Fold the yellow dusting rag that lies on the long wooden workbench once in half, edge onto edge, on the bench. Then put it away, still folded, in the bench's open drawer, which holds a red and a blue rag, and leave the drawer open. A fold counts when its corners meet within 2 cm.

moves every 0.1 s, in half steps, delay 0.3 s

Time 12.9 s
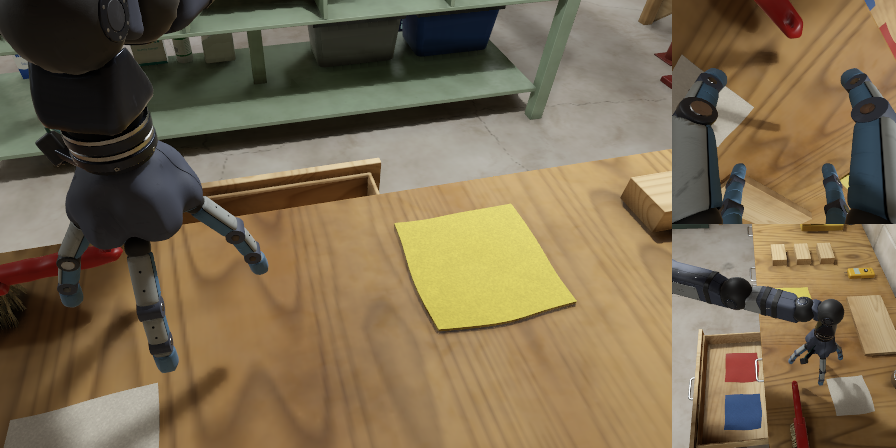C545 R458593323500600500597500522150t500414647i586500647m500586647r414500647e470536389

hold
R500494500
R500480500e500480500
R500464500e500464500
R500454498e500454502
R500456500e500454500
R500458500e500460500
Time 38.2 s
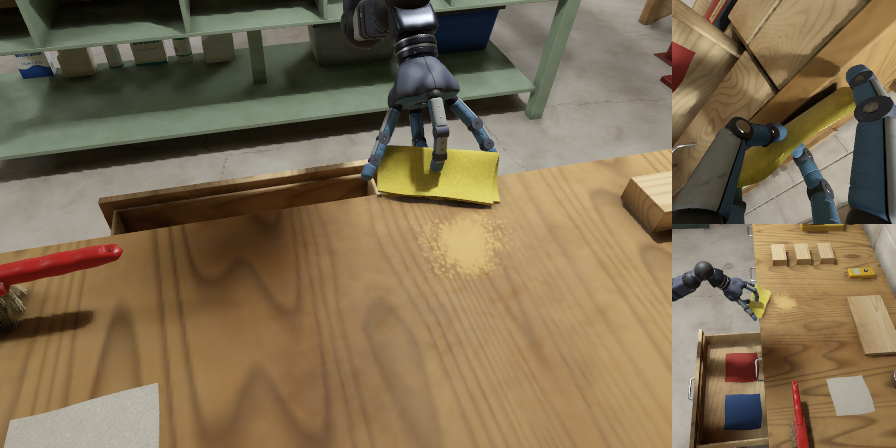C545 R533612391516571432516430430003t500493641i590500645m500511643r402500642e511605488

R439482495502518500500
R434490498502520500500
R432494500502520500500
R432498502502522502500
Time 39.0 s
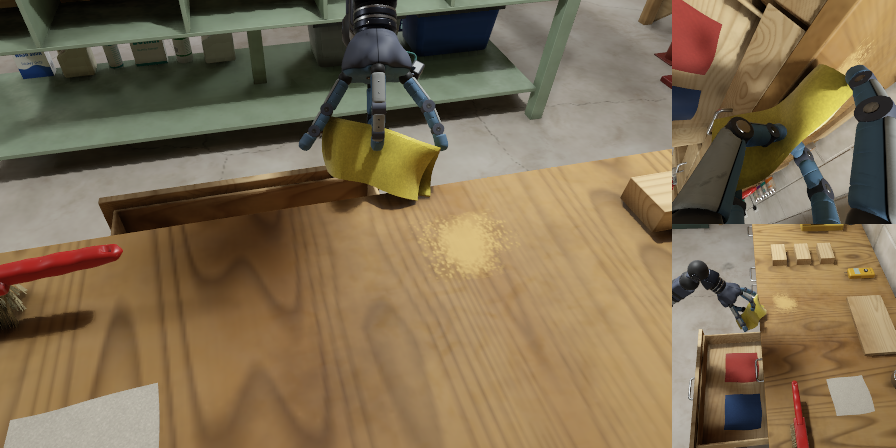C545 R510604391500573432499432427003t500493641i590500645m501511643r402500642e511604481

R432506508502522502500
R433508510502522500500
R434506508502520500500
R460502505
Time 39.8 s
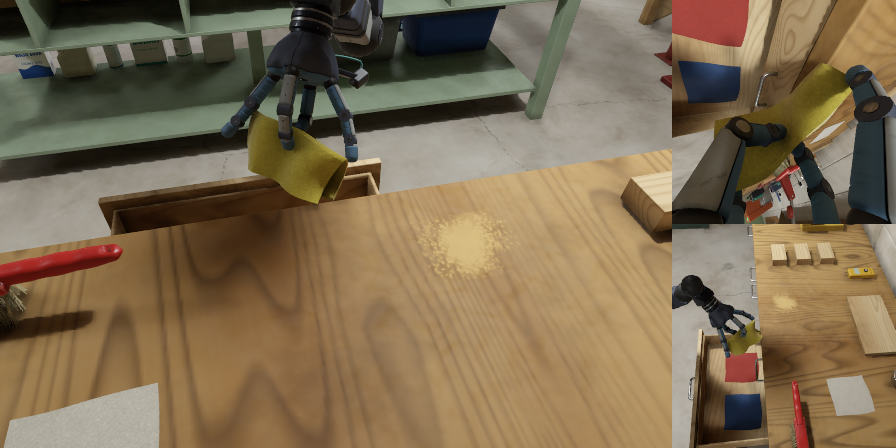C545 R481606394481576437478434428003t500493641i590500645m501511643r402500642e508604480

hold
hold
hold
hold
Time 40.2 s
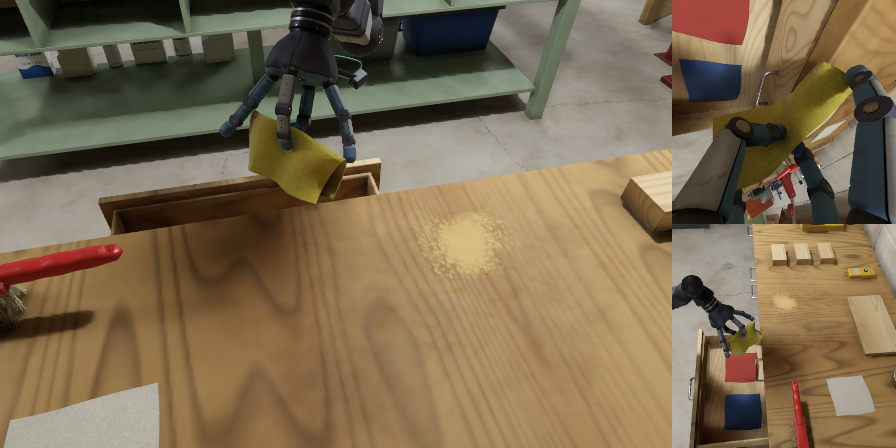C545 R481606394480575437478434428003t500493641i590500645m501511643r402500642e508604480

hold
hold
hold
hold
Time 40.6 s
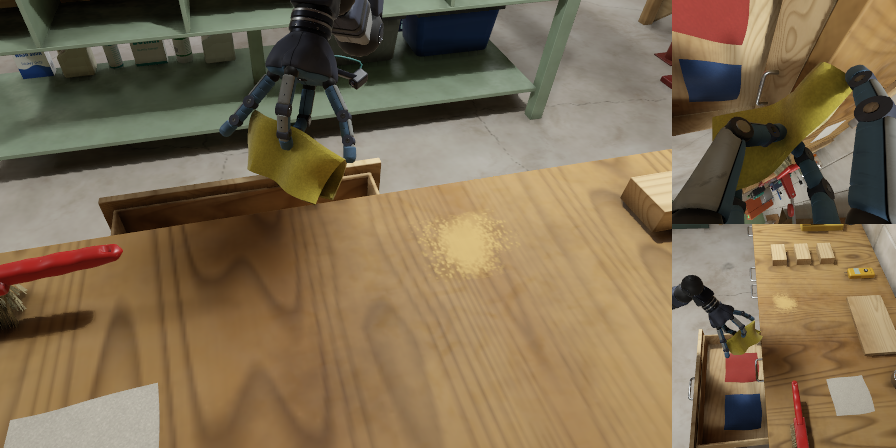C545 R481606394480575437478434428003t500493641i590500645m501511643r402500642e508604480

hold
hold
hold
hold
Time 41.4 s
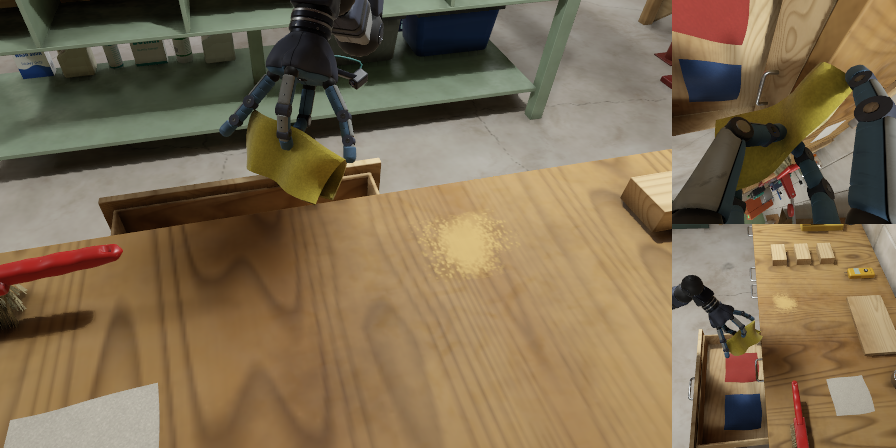C545 R481606394480575437478434428003t500493641i590500645m501511643r402500642e508604480

hold
hold
hold
hold
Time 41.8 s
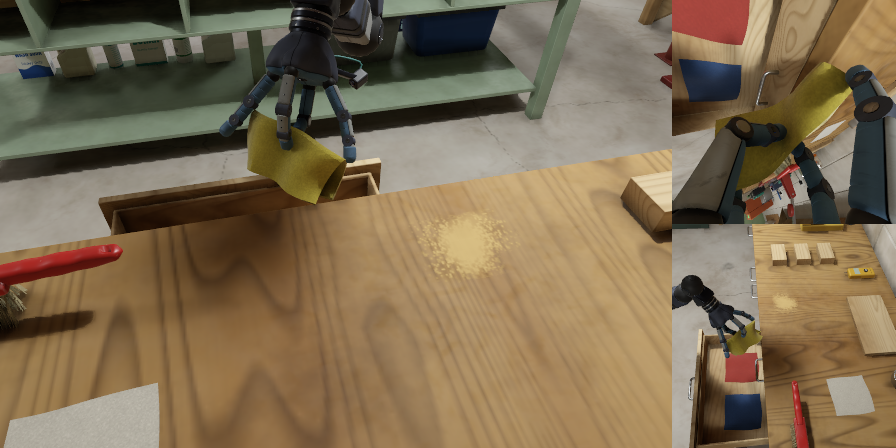C545 R481606394480575437478434428003t500493641i590500645m501511643r402500642e508604480

R481516514502506498500
R462532527504514498500
R455540534506518497500
R453542532508518497500
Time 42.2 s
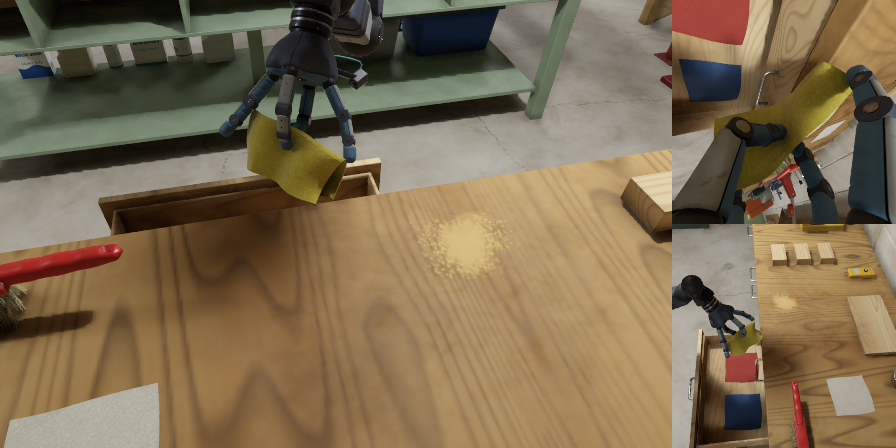C545 R481606394480575437478434428003t500493641i590500645m501511643r402500642e508604480

R452552530510516497500
R454562526514516495500
R465576519517512492500t500517488
R476584506521506490500m498471478
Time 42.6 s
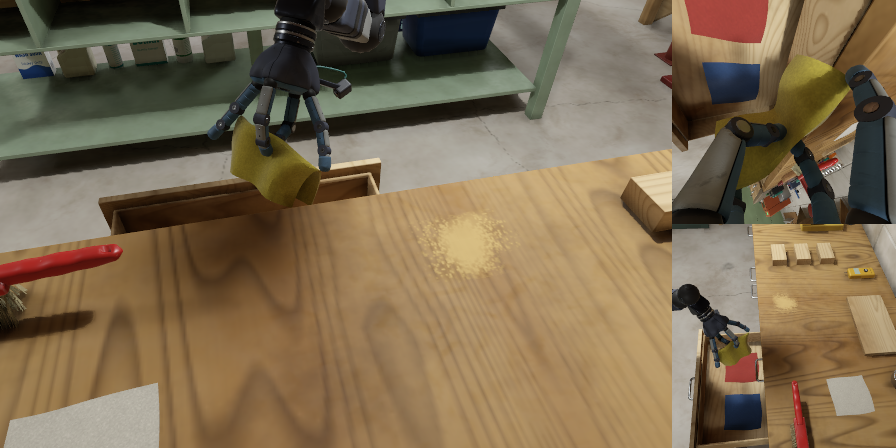C545 R472614401475579443468438428003t500493641i590500645m502511643r402500642e509605486

R486590495525504488500
R489588487525502486500
R490584483525500486500
R488580479523500486500
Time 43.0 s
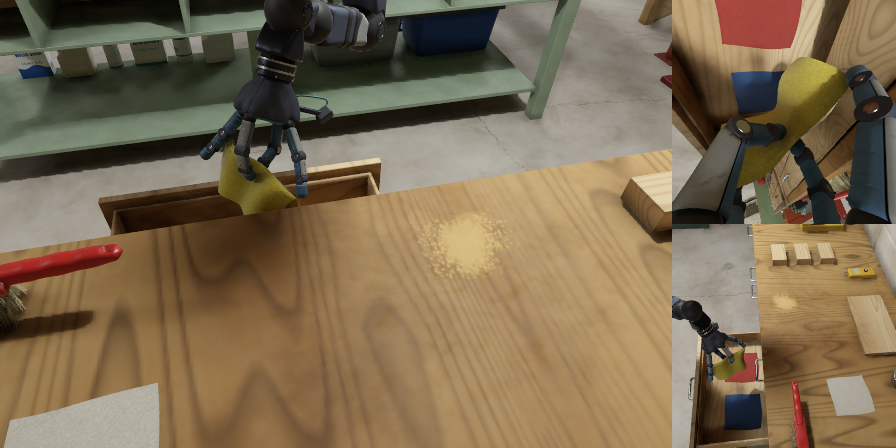C545 R464631405476587456458450424003t500493642i590500645m502511643r402500642e509605486

R483568471519500488500
R481558465513500493500
R477546464508500497500
R479540466
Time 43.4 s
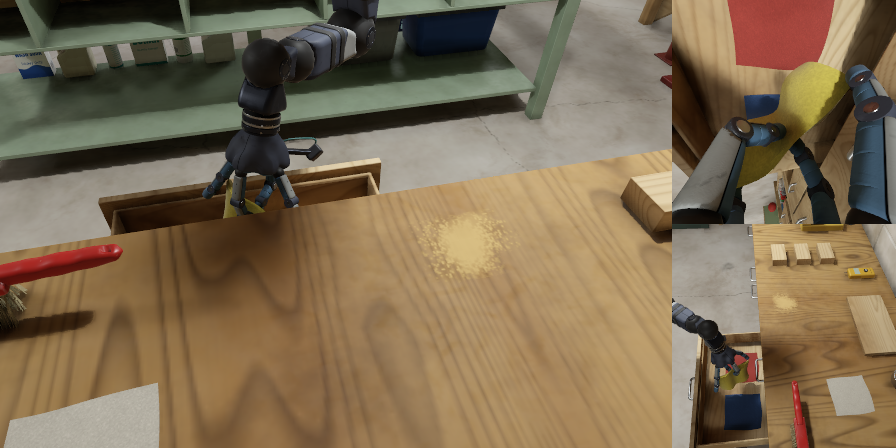C545 R461653401487596475453472416003t500492642i590500645m502510642r402500642e502603472

R488538475498500500500t500518487
R495540492494500503500
R505538510492500505500
R514534523490500505500
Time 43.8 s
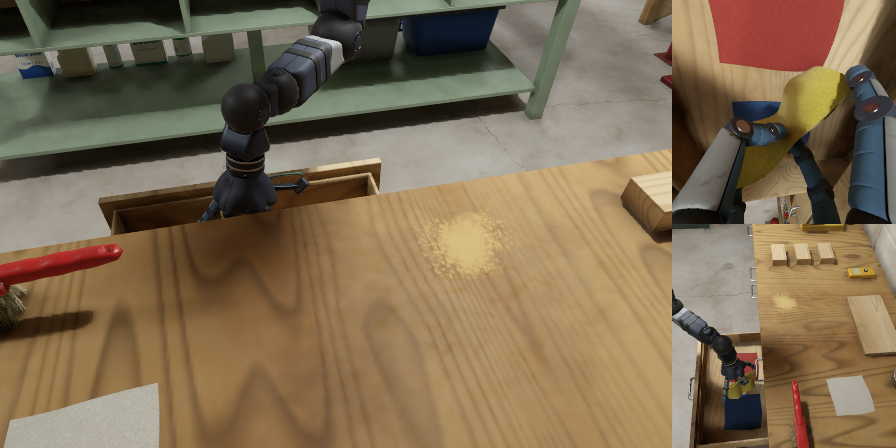C545 R457662394489597480452477415003t500492642i590500645m502510642r402500642e497600464

R517528529489500507500
R517526533487500507500
R519524533485500507500
R519524533483500510500
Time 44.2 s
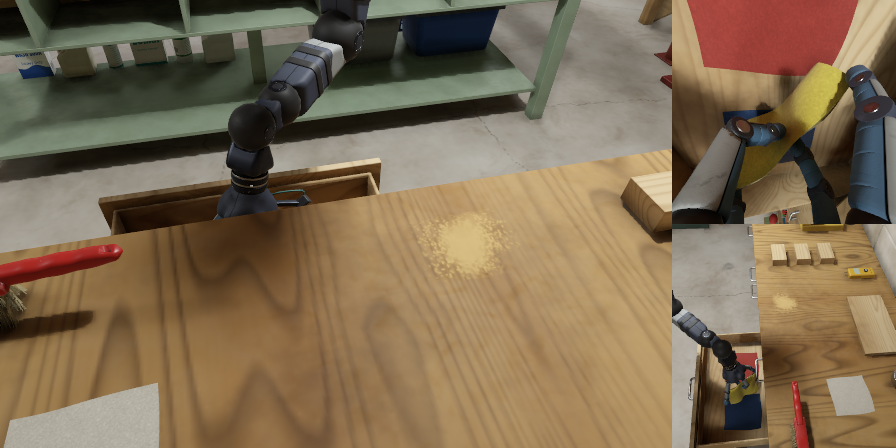C545 R458671395486596475453472416003t500492642i590500645m502510642r402500642e499601468

R519520533483500510500
R519518533485500509500
R517514531485500509500
R514510527487500507500
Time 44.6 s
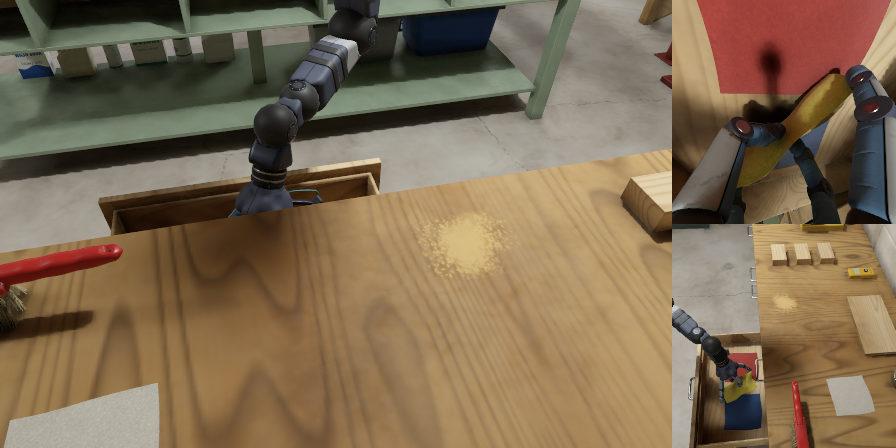C545 R462676401480592465455460420003t500492642i590500645m502510643r402500642e506604481

R507506515492500505500t500518488
hold
hold
Rm498471478
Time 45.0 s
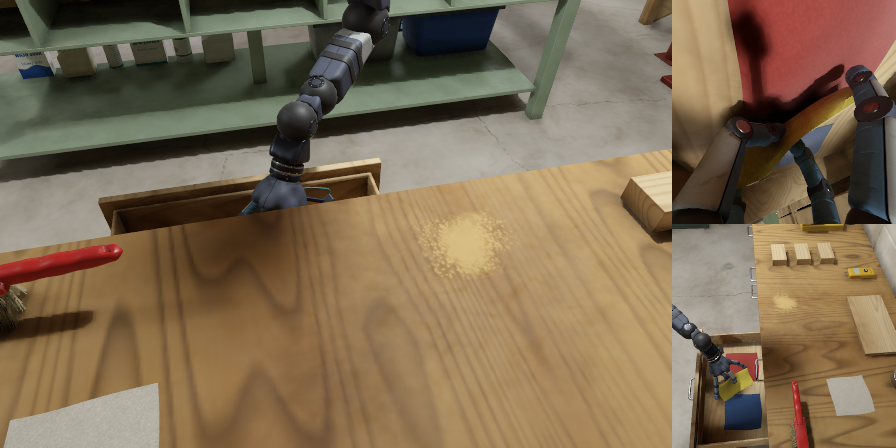C545 R465679408475586455458449425002t500492642i590500645m502511643r402500642e512605492

Rr497500498
Rt500511493i506500497m498478486r496500497
Rt500499500i514500492m498494497r489500492
Rt500490504i521500487m498507503
Rt500488504i515500491m498508503r484500487
Rt500488505i511500492m498510504r489500491
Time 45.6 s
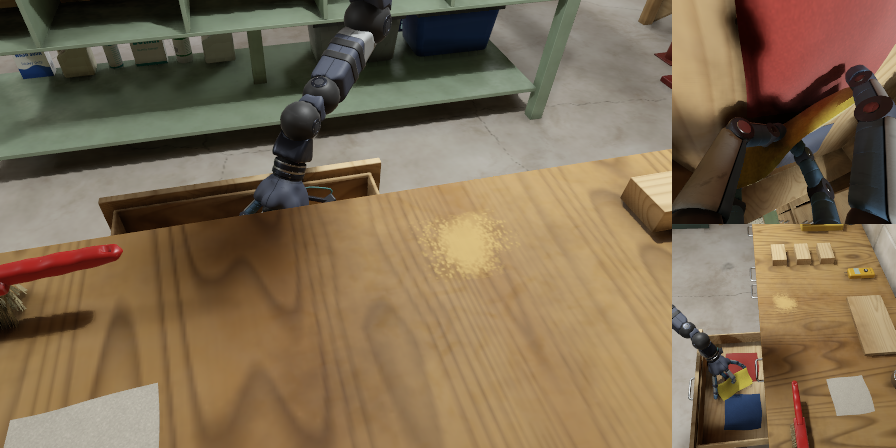C545 R465679408474585454458447426003t500493642i590500645m502511643r401500641e513605493

R502500502t500495502i507500494m499506502
R504496506502500498500t500496500m500506500
R505492510504500498500t500494499m500507500
R505490512506500497500t500491500m500509500
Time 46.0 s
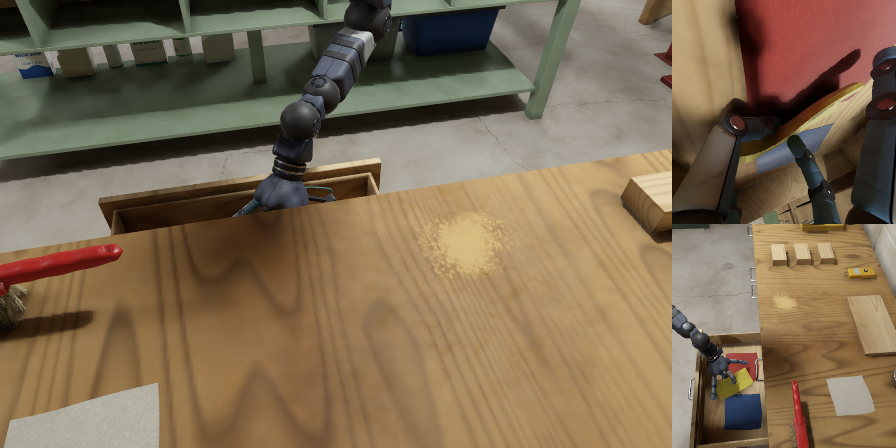C545 R465679408474585454458447426021t500481646i609500633m500518646r390500633e513605493

R507490513508500495500t500489500m500511500
R507486511510500495500t500489500m500512500
R507484509510500495500t500489500m500512500
R504478506508500495500t500489500m500512500
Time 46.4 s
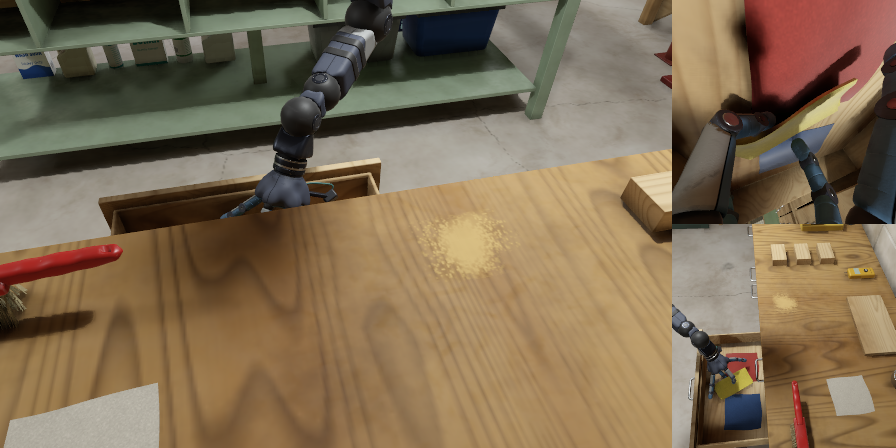C545 R467678410475587457458450424035t500474647i614500629m500525647r385500629e513605494

R500472504506500496500
R498464500
R498458496500500500500t500499500
R497452492496500502500
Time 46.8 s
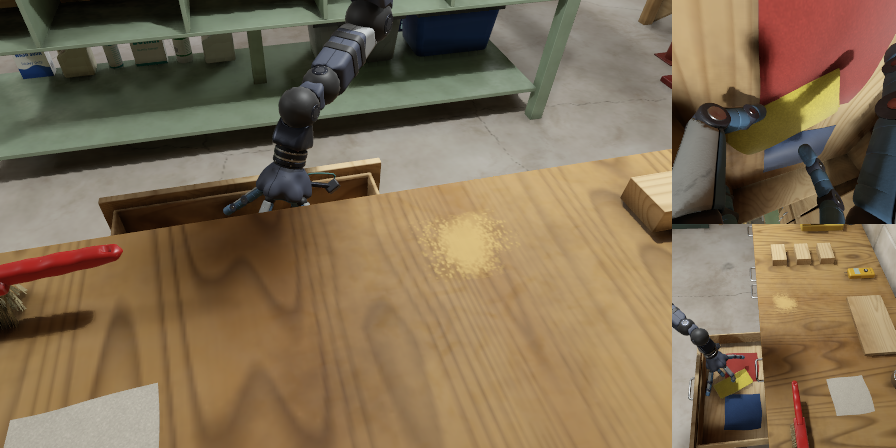C545 R468673413479590463456457421065t500459647i614500629m500540647r385500629e513605494

R495444490490500505500
R495438490487500509500
R495436490483500510500
R493432489479500510500
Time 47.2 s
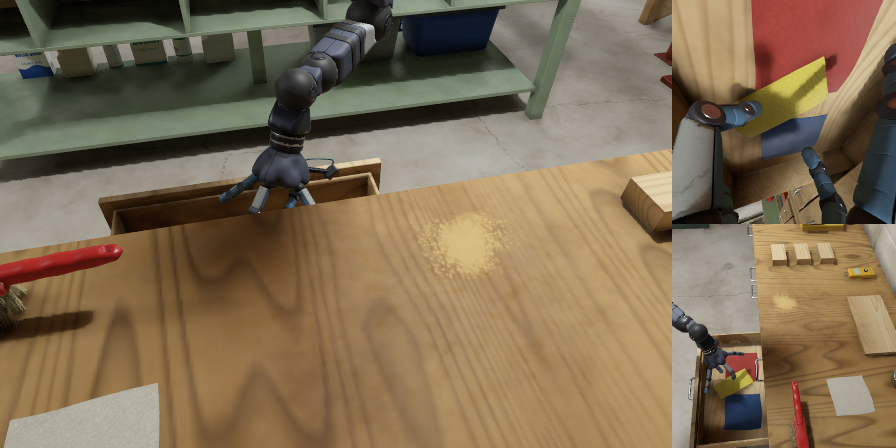C545 R468665412479590462456457422070t500457647i614500629m500543647r385500629e514605494

R491434489479500512500
R495460492
R500488498496500502500
R500498498
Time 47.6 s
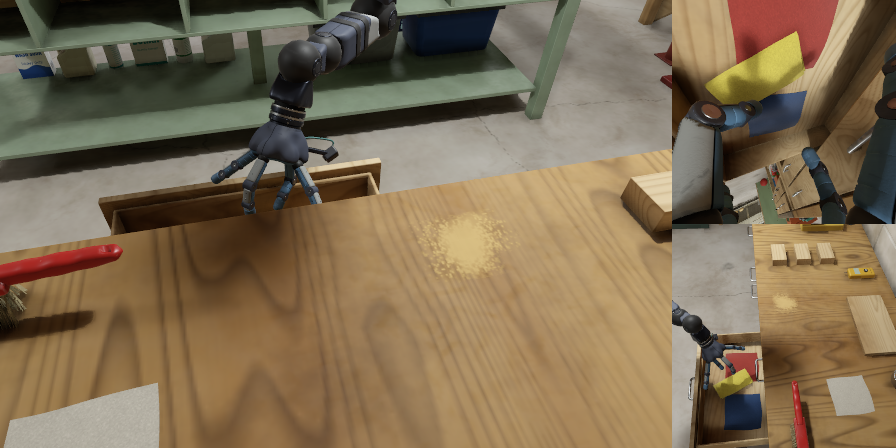C545 R466650409473583451459444428071t500457647i614500629m500543647r385500629e516604498

hold
hold
hold
hold
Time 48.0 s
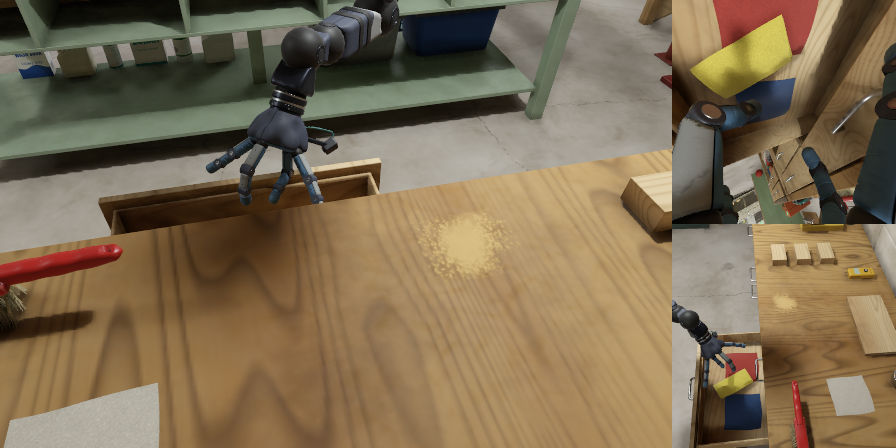C545 R466644408470579446461439431071t500457647i614500629m500543647r385500629e517604500

hold
hold
hold
hold
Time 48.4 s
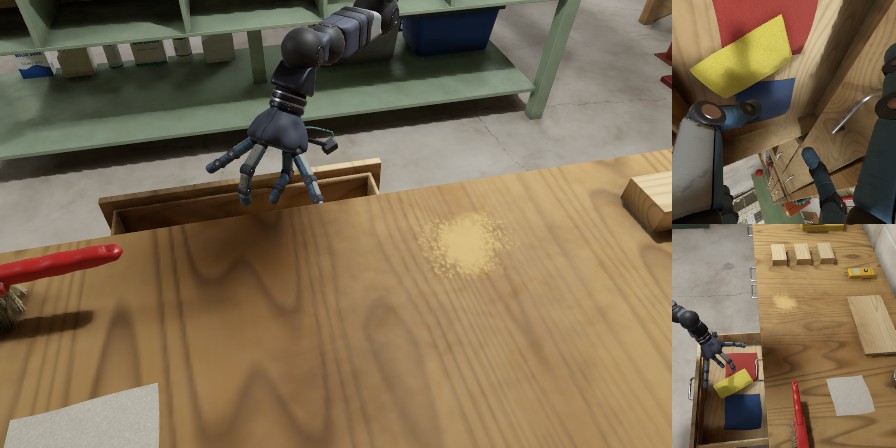C545 R466645408470579446461439431071t500457647i614500629m500543647r385500629e517604500

hold
hold
hold
hold
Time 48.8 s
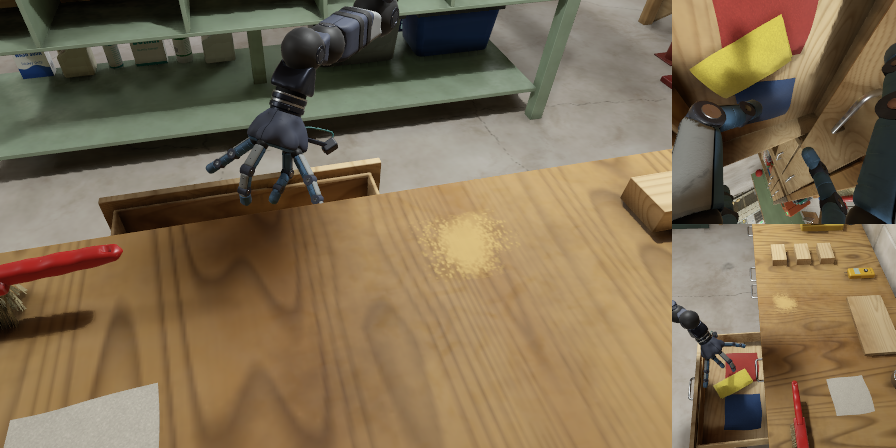C545 R466645408470579446461439431071t500457647i614500629m500543647r385500629e517604500

done
